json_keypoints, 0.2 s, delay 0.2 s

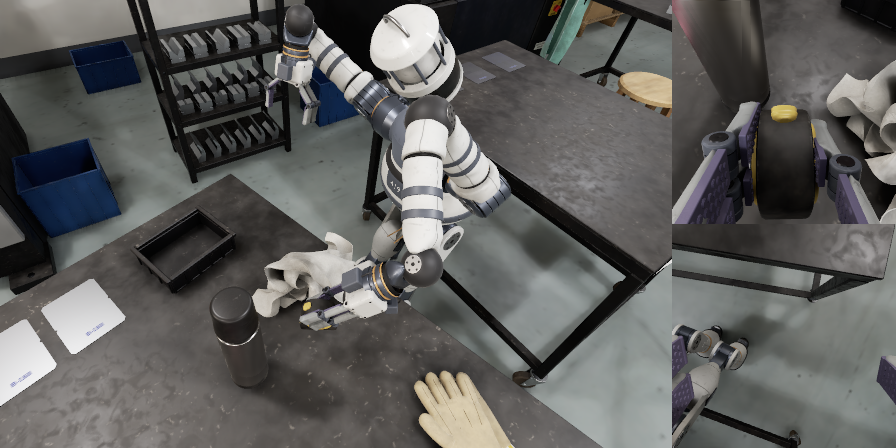R 292 -239 1075, 23 11 -97, 42 -91 0, 120. L 502 272 999, 63 -41 -66, -55 -84 0, 32. Camera 704 620 1683, -38 -56 -74, -85 53 4
{"right": {"points": [264.3, -251.6, 1191.0, 262.7, -175.1, 1075.0, 321.8, -302.0, 1075.0]}, "left": {"points": [426.5, 321.2, 1078.1, 488.1, 250.5, 998.9, 516.3, 293.7, 999.0]}}

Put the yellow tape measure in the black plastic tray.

{"right": {"points": [264.2, -251.8, 1190.7, 262.6, -175.2, 1074.8, 321.8, -302.1, 1074.7]}, "left": {"points": [461.2, 230.6, 1077.4, 520.9, 162.2, 998.3, 534.4, 176.9, 998.3]}}
